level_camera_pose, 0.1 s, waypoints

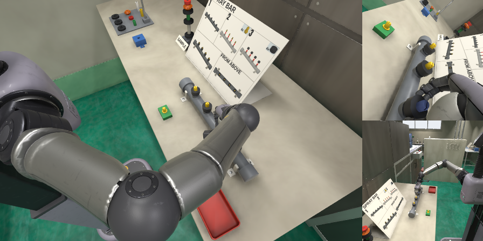R 87 546 340, 1 100 0, -15 0 99, 35, tips 13 16 104, 20 63 105, 5 64 105, -8 34 56. Base. Camera 629, -7 83 55, 100 8 0
R522637335501600500485500599035t500500500i500500500m500500500r500500500 B500500500

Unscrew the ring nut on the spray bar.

R522636335501600499483501599030t500502500i500496500m500497500
